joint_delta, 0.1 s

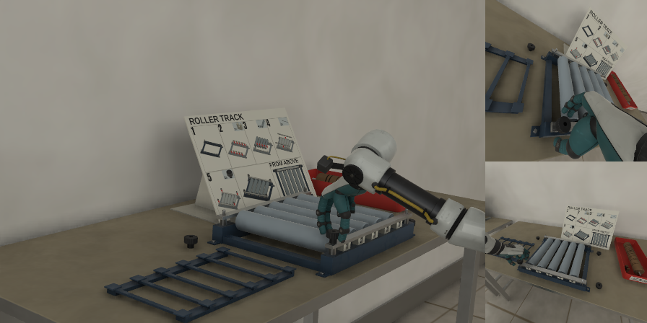R joints 18 -9 97 -33 -85 37, 503 -250 90, -1 0 -100, 74 -67 0, 48, tips 15 15 124, 24 78 126, 7 78 125, -10 41 65, -22 39 58. Torso joints 428. Base. Camera 90 1221 532, 39 -90 -19, -91 -40 5

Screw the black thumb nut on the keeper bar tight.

R476542557635523343501t500500500i500500500m500501501r500499501l501500502 B500500500
